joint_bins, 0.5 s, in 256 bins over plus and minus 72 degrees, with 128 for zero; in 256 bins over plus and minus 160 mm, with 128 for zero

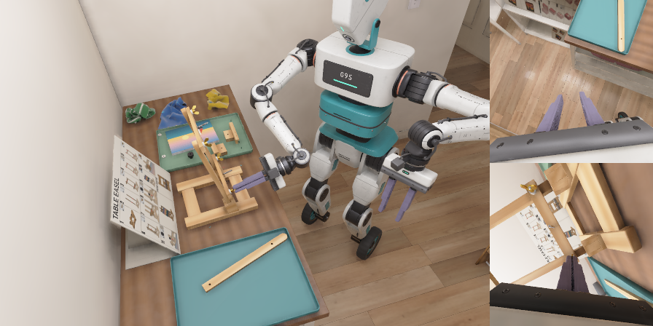R joints 80 4 -110 77 12 -98 -118, 662 -99 125, 86 -47 -22, 14 61 -78, 2. L joints 117 70 -104 103 94 -86 30, 490 381 209, 26 -1 -97, -4 -100 0, 42. Torso joints 381. Base. Camera 1194 553 1042, -48 -54 -69, -69 72 -9

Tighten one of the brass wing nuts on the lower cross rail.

124 130 134 129 122 127 147 8 128 128 128 128 128 128 128 83 128 128 128 128
